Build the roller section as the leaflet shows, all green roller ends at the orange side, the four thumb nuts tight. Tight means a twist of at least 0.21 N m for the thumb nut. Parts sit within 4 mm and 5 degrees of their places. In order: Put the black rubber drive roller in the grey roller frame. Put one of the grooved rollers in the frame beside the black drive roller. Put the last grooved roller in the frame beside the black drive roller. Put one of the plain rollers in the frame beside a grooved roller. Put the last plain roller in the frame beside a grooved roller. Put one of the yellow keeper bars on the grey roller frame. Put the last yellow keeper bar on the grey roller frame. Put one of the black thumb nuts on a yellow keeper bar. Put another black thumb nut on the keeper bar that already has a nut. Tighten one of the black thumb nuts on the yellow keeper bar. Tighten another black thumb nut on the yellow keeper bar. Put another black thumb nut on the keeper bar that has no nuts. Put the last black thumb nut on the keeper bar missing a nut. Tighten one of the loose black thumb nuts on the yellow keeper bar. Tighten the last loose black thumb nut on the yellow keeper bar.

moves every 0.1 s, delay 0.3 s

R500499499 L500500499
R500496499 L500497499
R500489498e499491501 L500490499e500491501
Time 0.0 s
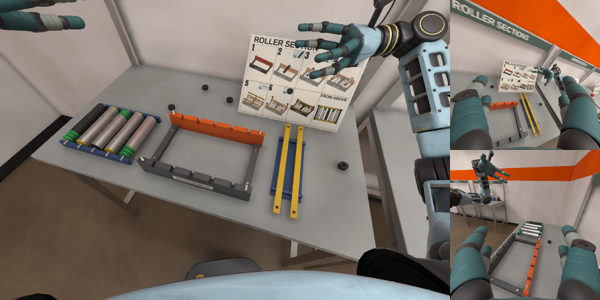C554 R548548358401511498498497600112t519434631i519566631m481566631r481434631e604574289 L458513319569520570571458443112t519566631i519434631m481434631r481566631e376559255

R500481498e499482501 L500481498e500482501
R500474498e499474501 L500473498e500474500
R500472498e499471500 L500472497e500472499
R500477498e499475500 L499476498e500477499
R499485499 Le500486499
hold
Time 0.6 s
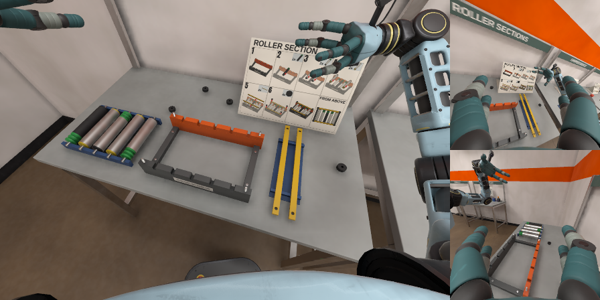C554 R548548358401511498498497600112t519434631i519566631m481566631r481434631e604573289 L458513319569520570571458443112t519566631i519434631m481434631r481566631e376558255

hold
R500499499 L500499499
hold
hold
B501501499
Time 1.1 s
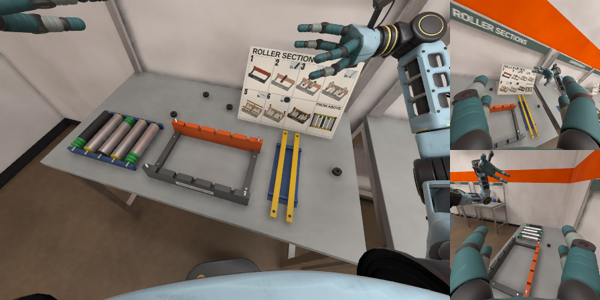C554 R547549358401511498498497600112t519434631i519566631m481566631r481434631e604574289 L457513319569520570571458443112t519566631i519434631m481434631r481566631e376560255

B504507490
B509517475
B516529458
B523538445
B528545435
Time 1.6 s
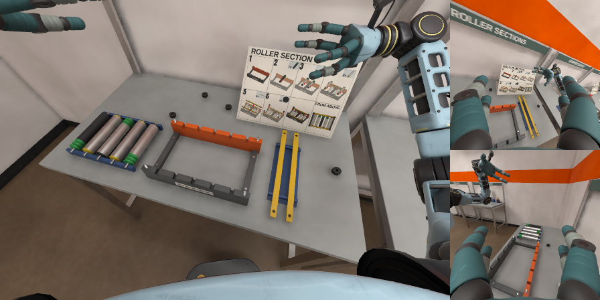C554 R547549358401511498498497600112t519434631i519566631m481566631r481434631e603574290 L457513319568520570571459443112t519566631i519434631m481434631r481566631e375560255

B530548429
B530549427
B528546431
B525541439
B520533451
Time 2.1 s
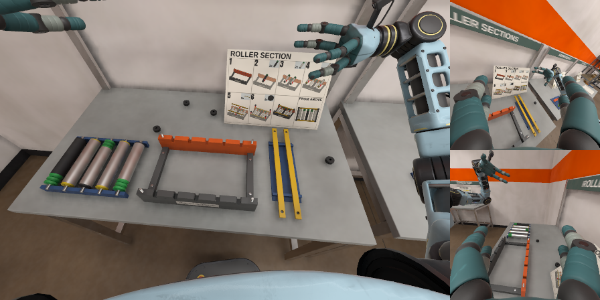C554 R548549358401512498498497600112t519434631i519566631m481566631r481434631e605574289 L458514320569520570570458443112t519566631i519434631m481434631r481566631e377560255

B513523467
B506511484
hold
hold
hold
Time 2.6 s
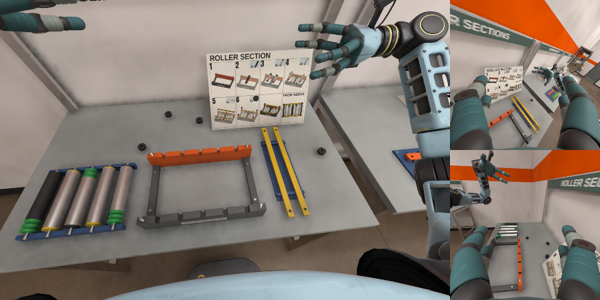C554 R548548357401512498498497600112t519434631i519566631m481566631r481434631e606574288 L458514319569519570570458443112t519566631i519434631m481434631r481566631e378559254

hold
hold
hold
hold
hold
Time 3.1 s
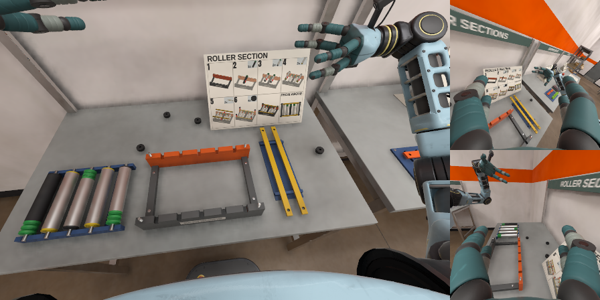C554 R548549358401511498498497600112t519434631i519566631m481566631r481434631e604574289 L457513319569520570571458443112t519566631i519434631m481434631r481566631e376560255

R501499498
hold
hold
hold
hold
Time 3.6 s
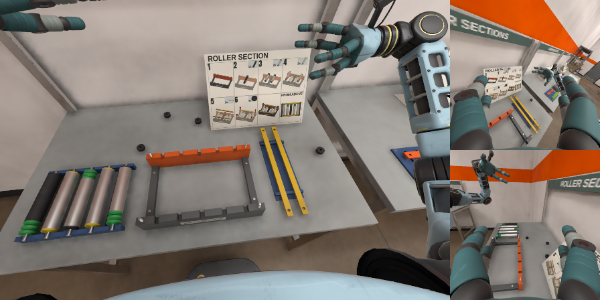C554 R548548358401511498498497600112t519434631i519566631m481566631r481434631e604574289 L457513319569520570571458443112t519566631i519434631m481434631r481566631e376560255

R499505497498501497500t500509500i500491500m500491500r500509500 L498505500498499500500t500490500i500510500m500510500r500490500
R497512495495502494500t500512500i500488500m500488500r500512500 L495511502495498500500t500488500i500512500m500512500r500488500
R495525493490503489500t500511500i500489500m500489500r500511500 L493517504493497500500t500489500i500512500m500512500r500488500
R493537490485505483500t500511499i500490499m500490499r500510499 L491520506492496499500t500489500i500511500m500511500r500489500
R493551487479509476500t500511500i500489500m500489500r500511500 L487528508489494499500t500489500i500511500m500511500r500489500
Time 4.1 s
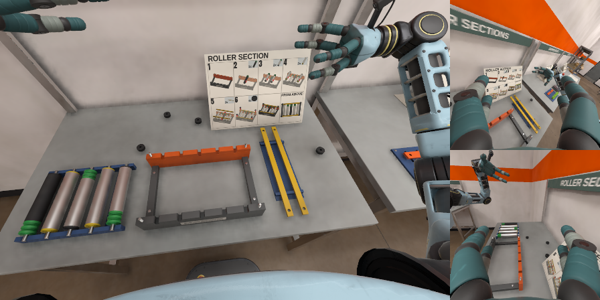C554 R547550357401514499499498600102t519442632i519559632m481559632r481441632e605574288 L457515320568521570571457444101t519558631i519441632m481441632r481559632e376560254

R494563483475513470500t500511500i500489500m500489500r500511500 L481538512485492499500t500489500i500511500m500511500r500489500
R498570480473517466500t500512500i500488500m500488500r500512500 L473552516480488498500t500489500i500511500m500511500r500489500
R503573479473521464500t500512500i500489500m500489500r500511500 L465563519475483497500t500489500i500511500m500511500r500489500
R508572479475525464500t500512500i500489500m500489500r500511500 L458570521473479497500t500489500i500511500m500511500r500489500
R513569479477528464500t500512500i500488500m500488500r500512500 L454573521472476496500t500498500i500504500m500504500r500496500e497503475
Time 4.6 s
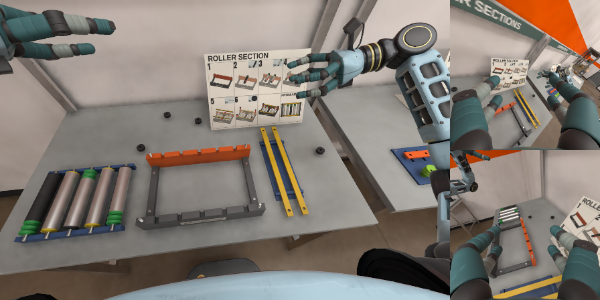C554 R545570353410544503515524596069t519458631i519544631m481544631r481456631e611573281 L451527324563531571574448458069t519542631i519456631m481456631r481544631e374561248

R517564480481531464500t500511500i500488500m500488500r500512500 L450573519472473496500t500489498i500517497m500517497r500483497e499505481
R520559481485534465500t500505500i500489500m500489500r500511500 L447572517473470495500t500497499i500505499m500505499r500495499
R522552483491537467500t500504500i500494500m500494500r500506500 L443570515475467494500t500487497i500518496m500518496r500482496
R521545485496540469500t500503499i500497499m500497499r500503499 L441568512476464493500t500503501i500497501m500497501r500503501
R519537488503542472500t500507498i500491497m500491497r500509497 L438566509478460493500
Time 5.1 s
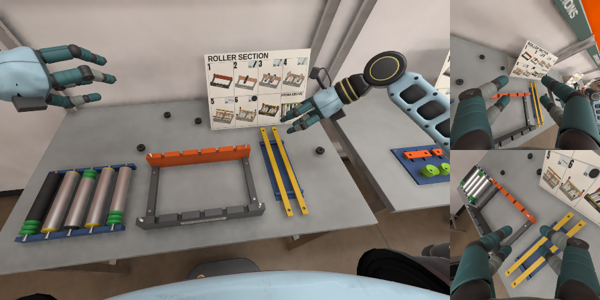C554 R551601345449585513567530568035t519475631i519526632m481526632r481474632e618566274 L431558334541557572575435509040t519529630i519472630m481472630r481528630e374564238

R514528491509542476500t500501500i500498500m500498500r500502500 L436564506479457492500
R508518495513537482500t500498500 L435562503482455491500
R502510497513529489500t500497501 L435560499484453490500
R499505498510519494500 L436556494487451489500
R499502499i500501500m500501500r500499500 L437552491489450488500
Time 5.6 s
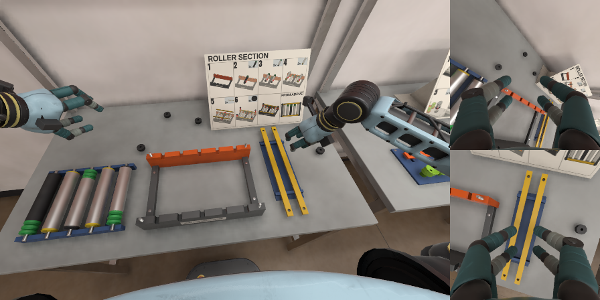C554 R558614342489594532596502527027t519478631i519522631m481522631r481478631e619566271 L409582338514573567552437557045t519531631i519470631m481470631r481530631e374567234

L440548486492449488500
L443545483494449488500
L446541479496449487500
L449538476498449487500
L453535473501449486500
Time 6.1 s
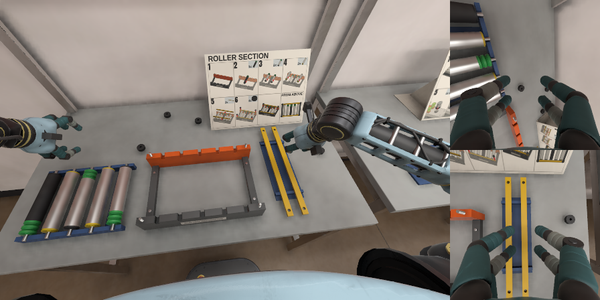C554 R558615342500591541599495510030t519477631i519523631m481523631r481477631e618568272 L384602335487582555494443582046t519531631i519469631m481469631r481531631e376573231

L456532470503449486500
L459530467504449486500
L462526464506449486500
L465523462507450486500
L468520460509451486500
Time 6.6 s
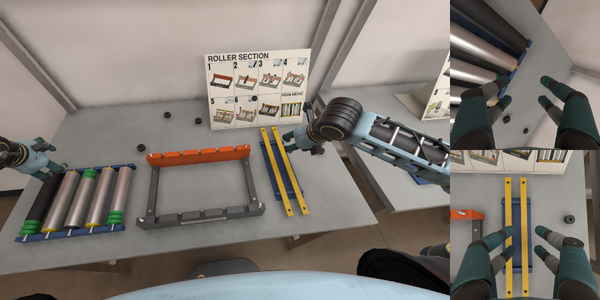C554 R558615342500591541599495510030t519477631i519523631m481523631r481477631e618568272 L365617325471587541434451557046t519531631i519469631m481469631r481531631e381582227

L473516462509456487500
L478511466508463489500
L484507474506472492500
L490504481504481494500
L495502489502488497500
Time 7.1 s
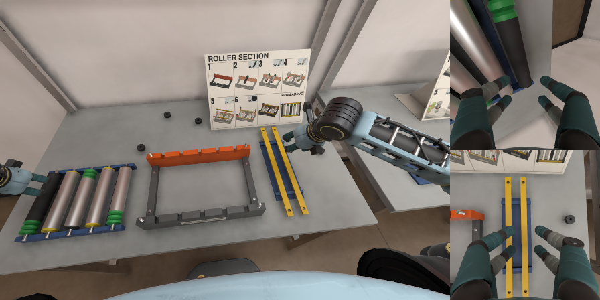C554 R558615342500591541599495510030t519477631i519523631m481523631r481477631e618568272 L353624310466589530407464501046t519531631i519469631m481469631r481531631e388591221

hold
hold
hold
hold
hold
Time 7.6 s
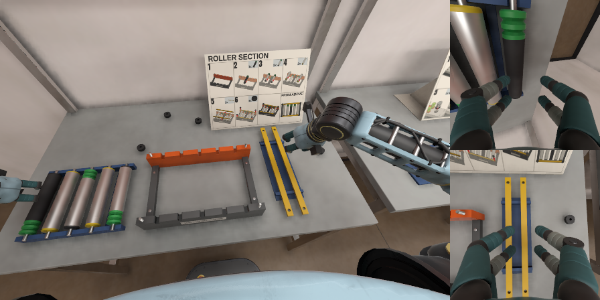C554 R558615342500591541599495510030t519477631i519523631m481523631r481477631e618568272 L350626305465590527406469483046t519531631i519469631m481469631r481531631e391594219

hold
R501499498
L501499499
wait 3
L500504499496501494500
L500509500492501488500
L499516501486501481500e486491532
L498521501481501476500e484487542
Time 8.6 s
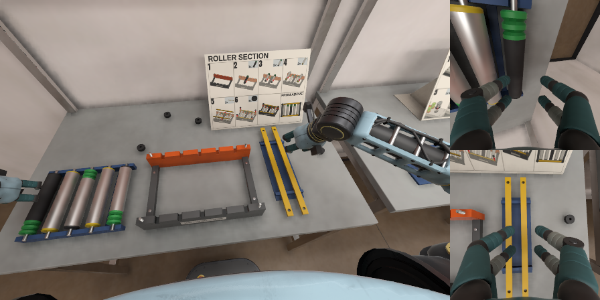C554 R558615342500591541599495510030t519477631i519523631m481523631r481477631e618568272 L350626305465590527406469483046t519531631i519469631m481469631r481531631e390594220

L498523501481501476500
L499522500483500479500
L500521499489500486500
L500520498
L501520498
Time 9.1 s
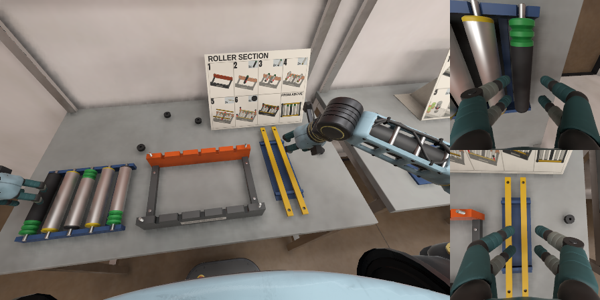C554 R559615342500591541599495510030t519477631i519523631m481523631r481477631e619568272 L350633306491599507401492488046t519531631i519469631m481469631r481531631e385589234

L501519499
L501514499
hold
hold
hold
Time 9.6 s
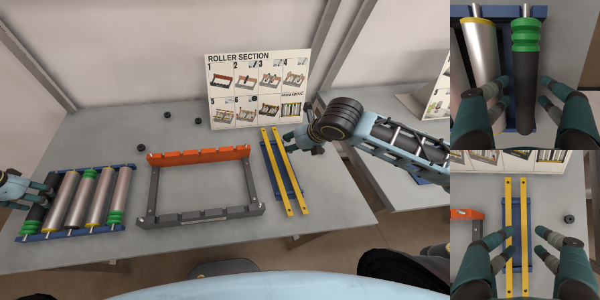C554 R559615342500591541599495510030t519477631i519523631m481523631r481477631e618568272 L350642305501600500401501489046t519531631i519469631m481469631r481531631e386590238

hold
Lt500495500i500505500m500505500r500495500
L501498499
L501499499t500495500i500505500m500505500r500495500
Li500505500m500506500r500499500
Lt500500499i500502500
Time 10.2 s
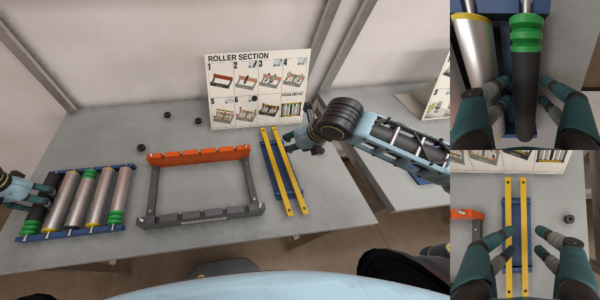C554 R559615342500591541599495510030t519477631i519523631m481523631r481477631e618568272 L350643305500600500401500489040t519528631i519472631m481472631r481528631e386590237

Lt500490497i500514496m500513496r500486496
Lt500481494i500527490m500526490r500471490
L500500499t500474490i500536482m500536482r500461482
Lr500463483
Lt500476491
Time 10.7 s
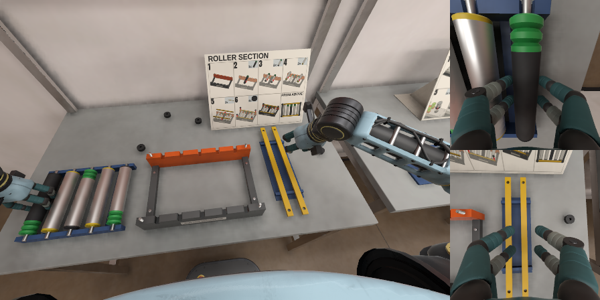C554 R559615342500591541599495510030t519477631i519523631m481523631r481477631e619568272 L350643305500600500401500489034t519526630i519476631m481476631r481526631e386590237

L501497499
L501486499
L502472499500501500500
L510455500500506501500
L521444501501514502500e484476487
L540446503503526505500e483474479
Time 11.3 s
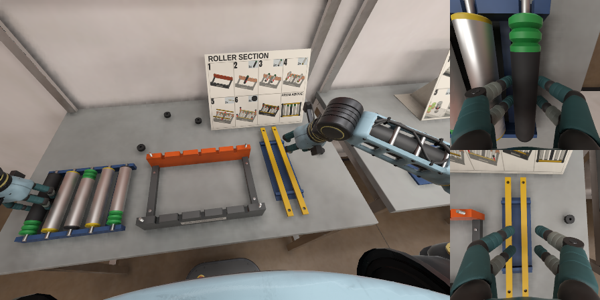C554 R559615342500591541599495510030t519477631i519523631m481523631r481477631e619568272 L350641305500600500401500489033t519525630i519476631m481476631r481525631e386589237

L556454505505537508500e487478475
L567467506507544511500
L571476506509547514500
L572483506511548516500
L572487505511548516500
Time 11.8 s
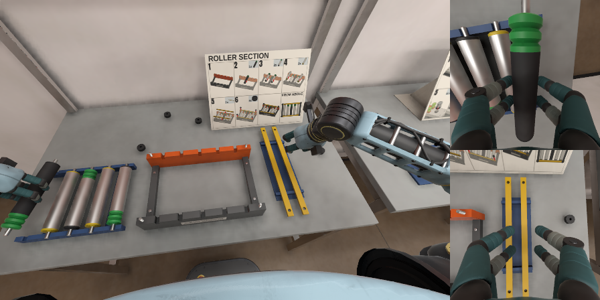C554 R559615342500591541599495510030t519477631i519523631m481523631r481477631e619568272 L362623307494600504402493516033t519525630i519476631m481476631r481525631e381582230

L573489505510549516500
L574491506508549515500
L575493507503550511500
L575495508498550508500e489484527
L574496508493550506500e494494540
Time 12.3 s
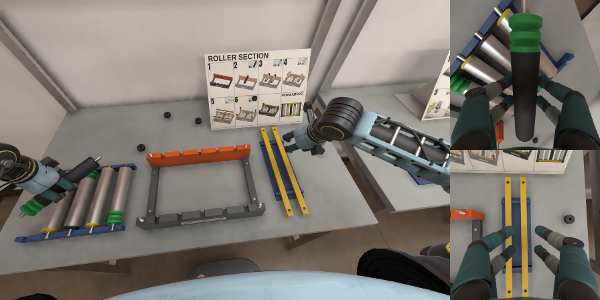C554 R559615342500591541599495510030t519477631i519523631m481523631r481477631e618568272 L388618310481595526434468568033t519525630i519476631m481476631r481525631e380580223

L573498507491550505500e505512547
L573498508491551505500
L575499508492552506500
L576499509493552506500
L576500509492552505500e532522560
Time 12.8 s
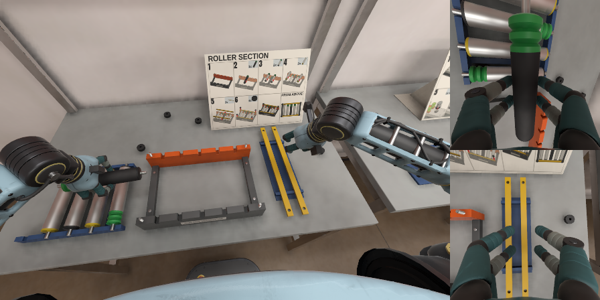C554 R558615342500591541599495510030t519477631i519523631m481523631r481477631e618568272 L417617313490595531494469595033t519525630i519476631m481476631r481525631e380580237

L575500509491551505500e532510564
L574501509489551505500e531494569
L572502509487550506500e533481573
L570503509485549506500e538474572
L568504509486548506500e545475565
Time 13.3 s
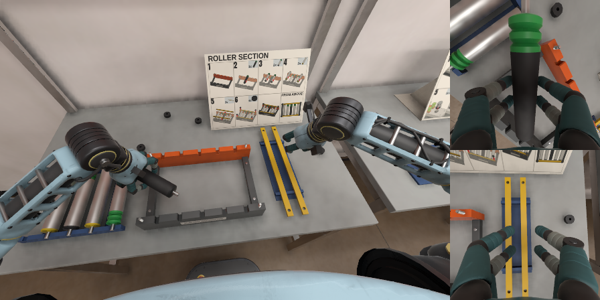C554 R558615342500591541599495510030t519477631i519523631m481523631r481477631e618568272 L449618317502598520564484575033t519525630i519476631m481476631r481525631e391588260

L564506508489545505500t500478492i500536482m500536481e547477555
R500499498 L551511506493536503500e539482540
L536515503496526501500e527489524
L520513501
L509507500500507499500
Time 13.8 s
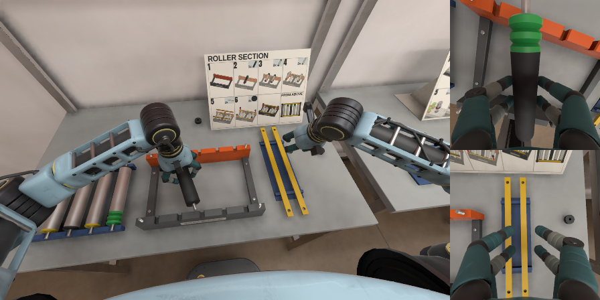C554 R558615342500591541599495510030t519477631i519523631m481523631r481477631e618568271 L473621320500600502596499528033t519525630i519476631m481476631r481525631e408579285

hold
hold
hold
hold
hold
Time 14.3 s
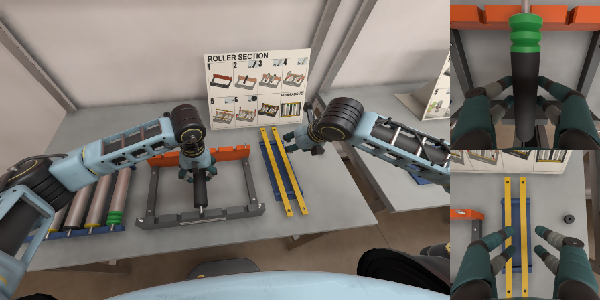C554 R558615342500591541599495510030t519477631i519523631m481523631r481477631e618568271 L480625321500600500599500511033t519525630i519476631m481476631r481525631e411578288

L499498498
L498498498
hold
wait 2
L499506498
L499514498
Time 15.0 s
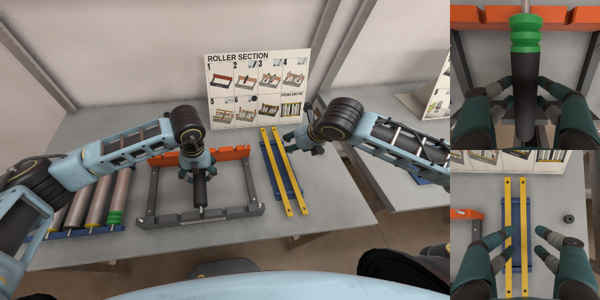C554 R558615342500591541599495510030t519477631i519523631m481523631r481477631e618568271 L480625321500600500599500511033t519525630i519476631m481476631r481525631e411578287

L499519498
L499520499500501500500
L499519499
L499518499
L500512499
L499506499
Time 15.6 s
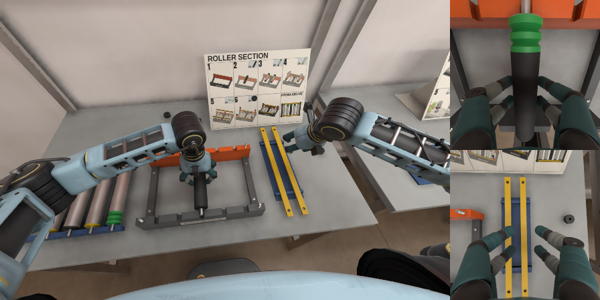C554 R558615342500591541599495510030t519477631i519523631m481523631r481477631e618568271 L479631321500600500599500511033t519525630i519476631m481476631r481525631e411580286

hold
L499499498
hold
hold
hold
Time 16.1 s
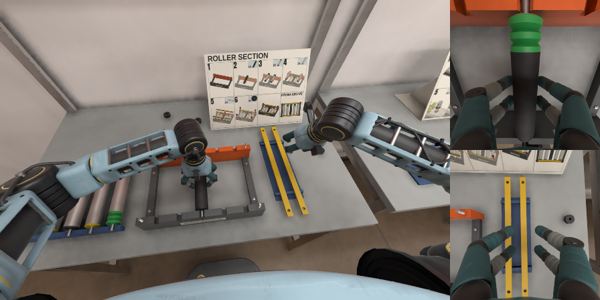C554 R558615342500591541599495510030t519477631i519523631m481523631r481477631e618568271 L479635320500600500599500511033t519525630i519476631m481476631r481525631e411581285

Lt500483496i500528488m500528488r500472489
Lt500494499i500510497m500510497r500490497
Lt500501500i500499500m500499500r500501500
L499496499t500503500i500497500m500497500r500503500
L499484499t500504500i500496500m500496500r500504500
L498472499501498500500
L490465498503487499500t500501500i500497500m500496500
L480466496506474499500t500501500r500502500
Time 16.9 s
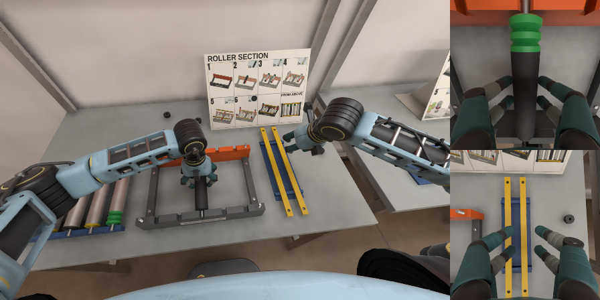C554 R558615342500591541599495510030t519477631i519523631m481523631r481477631e618568272 L479633321500600500599500511041t519529631i519472631m481472631r481529631e411581286

L471474494510463496500i500498500
L465482493514456494500t500501500
L463489493516454491500
L462492493516453489500
L463494493515453487500t500501501
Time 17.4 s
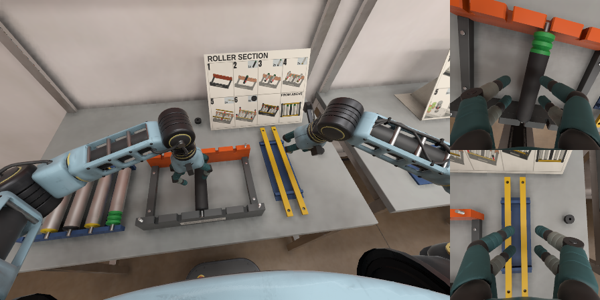C554 R558615342500591541599495510030t519477631i519523631m481523631r481477631e618568272 L472622320502600510591494542044t519530630i519470631m481469631r481531631e403578282

L462495493513453485500
L462496493509452485500
L461497494505451486500
L461498494500451487500
L461499494497450487500
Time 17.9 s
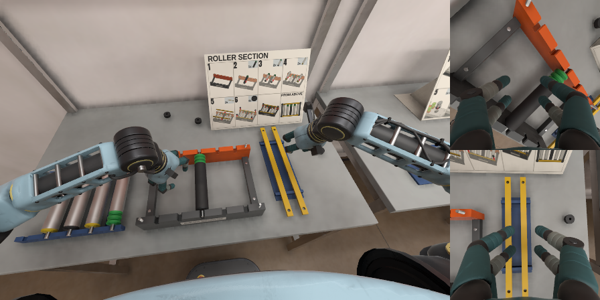C554 R558615342500591541599495510030t519477631i519523631m481523631r481477631e618568272 L458620318506595532545469584046t519531631i519469631m481469631r481531631e388578266

L461500494496450488500
L461500494497450488500
L461500494498450489500
L461501494499449490500
L461502495501449490500
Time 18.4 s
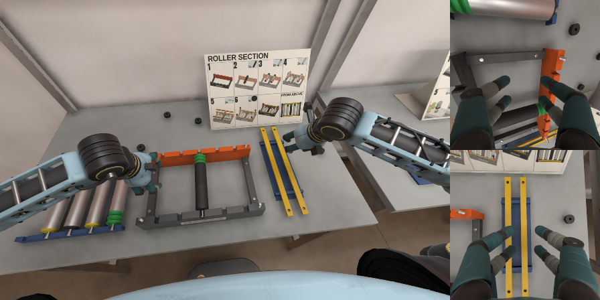C554 R558615342500591541599495510030t519477631i519523631m481523631r481477631e618568272 L441620316500595532470470591046t519531631i519469631m481469631r481531631e381575254

L461502495502449490500
L461503494505450490500
L461504494506450490500
L461506493509451489500
L463507494510453488500
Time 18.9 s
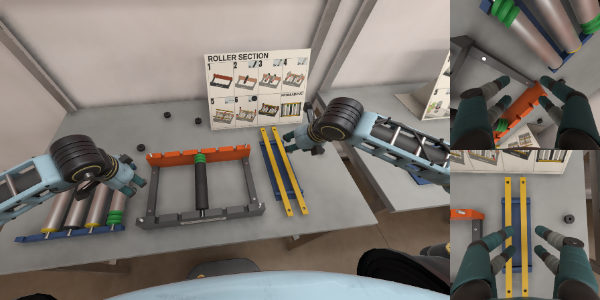C554 R558615342500591541599495510030t519477631i519523631m481523631r481477631e618568272 L427620315493595531420476555046t519531631i519469631m481469631r481531631e376569245

L468509494510459489500
L474511495508468491500
L484509497505479494500
L492505498
hold
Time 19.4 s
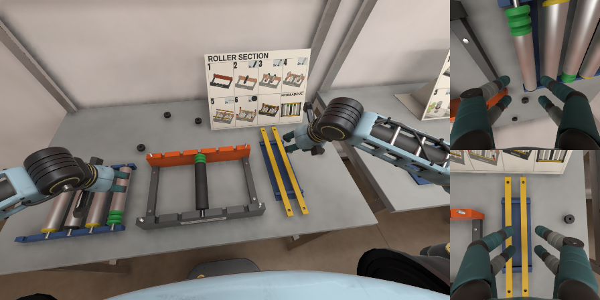C554 R559615342500591541599495510030t519477631i519523631m481523631r481477631e618568272 L414624313487593536401487497046t519531631i519469631m481469631r481531631e373558236

hold
hold
hold
hold
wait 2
L501500500
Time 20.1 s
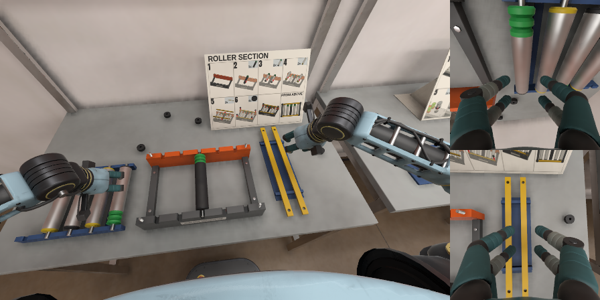C554 R558615342500591541599495510030t519477631i519523631m481523631r481477631e618568272 L411625313486592536401490487046t519531631i519469631m481469631r481531631e372557234

hold
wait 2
L499507499492500497500
L499515500484500494500
L498524501474499490500
L499530501469499488500
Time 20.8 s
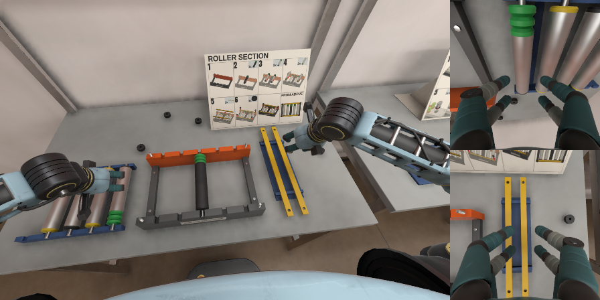C554 R558615342500591541599495510030t519477631i519523631m481523631r481477631e618568272 L411626313487593533401491488046t519531631i519469631m481469631r481531631e372558235

L501531500474500490500
L502530499483500493500
L502527498
L501524498
L501517499
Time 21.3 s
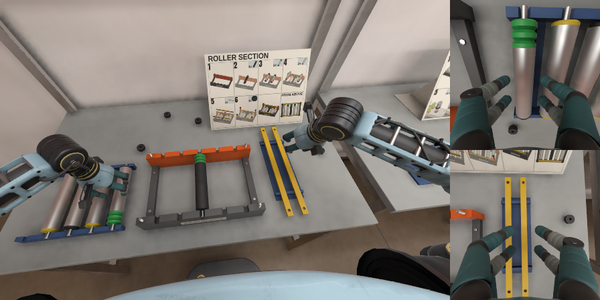C554 R559615342500591541599495510030t519477631i519523631m481523631r481477631e618568272 L411637313499600503401499488046t519531631i519469631m481469631r481531631e377572243

hold
L500504499
hold
hold
hold
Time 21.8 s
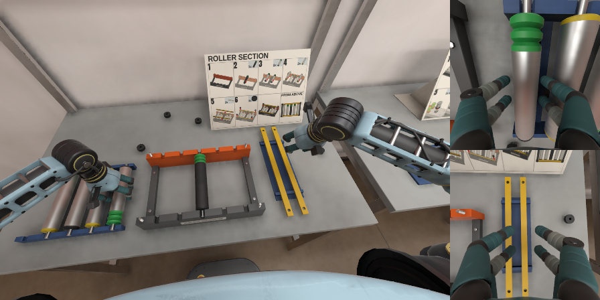C554 R559615342500591541599495510030t519477631i519523631m481523631r481477631e618568272 L412643313500600500401500488046t519531631i519469631m481469631r481531631e378575245

L500498499t500494500i500505500m500505500r500495500
hold
Lt500494500i500505500m500505500
L501500499t500499500i500505500m500505500r500495500
Li500501500m500501500r500495500
